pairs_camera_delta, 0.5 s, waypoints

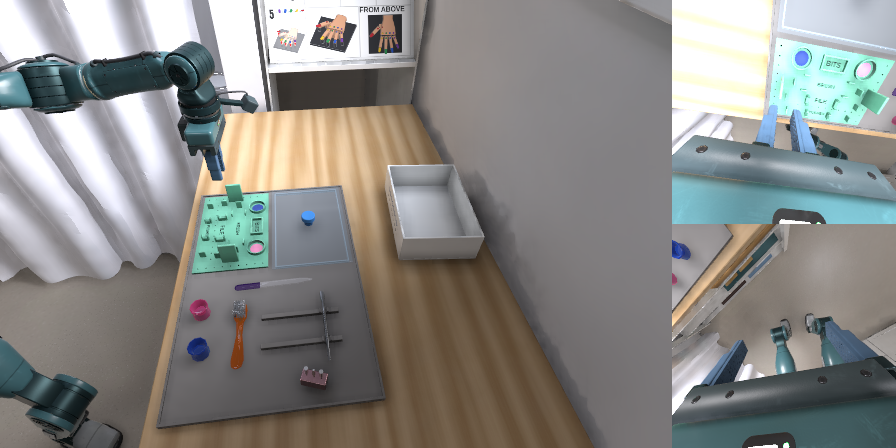R -420 168 374, -1 70 72, -31 68 -66, 110. L -239 -109 747, -1 70 71, 6 71 -70, 19. Base. Camera 565, 1 -70 -72

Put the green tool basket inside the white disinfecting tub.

R: position x=+0 y=+0 z=+0 rotation rx=+0.0 ry=+0.0 rz=+0.0 | L: position x=+20 y=+3 z=+17 rotation rx=+0.5 ry=-2.0 rz=-2.6 grip=-1
